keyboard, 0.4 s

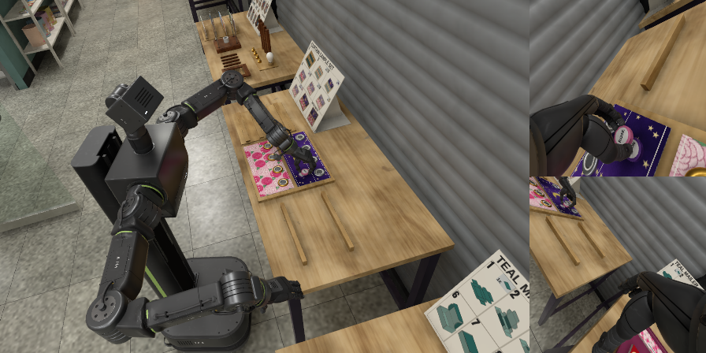R -74 867 428, 0 100 0, 85 0 53, 81, tips 13 -10 103, 18 89 104, 3 89 105, -11 90 102, -24 88 86. L 37 1027 1059, 3 100 0, -98 3 20, 27, tips 12 -17 104, 20 -56 105, 6 -57 105, -9 -34 52, -18 -33 47. Base. Camera 1065, -9 70 71, 99 13 0

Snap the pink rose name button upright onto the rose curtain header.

L> a66 s14 e6 x15
